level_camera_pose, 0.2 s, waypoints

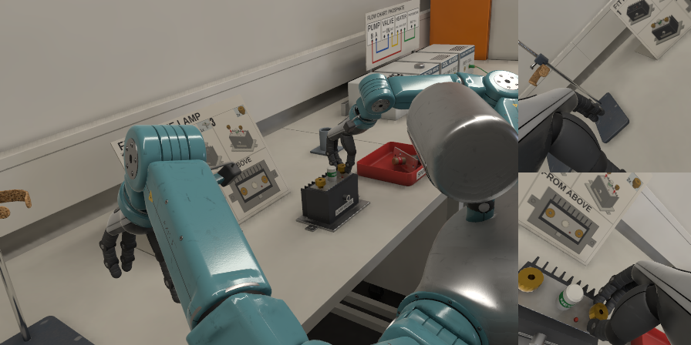R 157 497 1176, 1 100 0, -56 1 83, 16, tips 16 30 124, 24 63 125, 6 61 124. L -183 371 564, 0 100 0, 76 0 -65, 96, tips 15 12 123, 21 -106 124, 4 -106 125. Base. Camera 603, -4 39 92, 99 10 0
R539624544501600500444501583016t500500500i500500500m500500500 L454593391500600500576500435096t500500500i500500500m500500500 B500500500

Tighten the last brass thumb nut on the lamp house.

R539624544500600500426500568000t503539481i497480492m499485492
